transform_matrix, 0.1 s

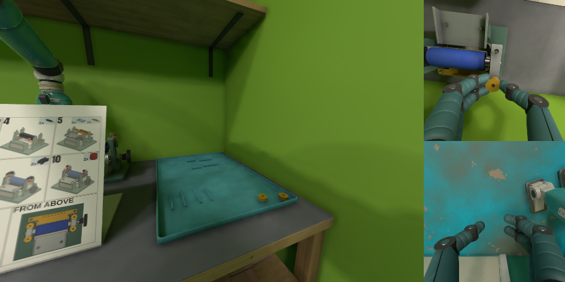R -83 -336 347, 0 0 -100, 34 94 0, 33, tips 0 -26 146, 12 24 147, -12 24 147. L 131 828 974, 0 0 -100, -95 31 0, 14, tips 0 16 144, 12 -15 146, -12 -15 146. Base. Head 46 11. Camera 170 67 1046, 68 70 -19, 72 -70 0
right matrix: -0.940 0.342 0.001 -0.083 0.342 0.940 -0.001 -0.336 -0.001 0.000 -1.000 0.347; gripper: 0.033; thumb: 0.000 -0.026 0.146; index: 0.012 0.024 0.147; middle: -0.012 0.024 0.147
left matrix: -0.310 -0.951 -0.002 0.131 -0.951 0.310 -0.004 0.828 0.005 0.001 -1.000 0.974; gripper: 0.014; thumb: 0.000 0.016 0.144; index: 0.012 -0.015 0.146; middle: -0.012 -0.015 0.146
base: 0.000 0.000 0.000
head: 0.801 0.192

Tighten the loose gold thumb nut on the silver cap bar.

right matrix: -0.940 0.342 0.001 -0.083 0.342 0.940 0.000 -0.336 -0.001 0.000 -1.000 0.347
left matrix: -0.732 -0.681 -0.004 0.131 -0.681 0.732 -0.003 0.829 0.005 0.001 -1.000 0.975; gripper: 0.000; thumb: 0.000 -0.011 0.130; index: 0.012 0.007 0.136; middle: -0.012 0.006 0.137
head: 0.801 0.191
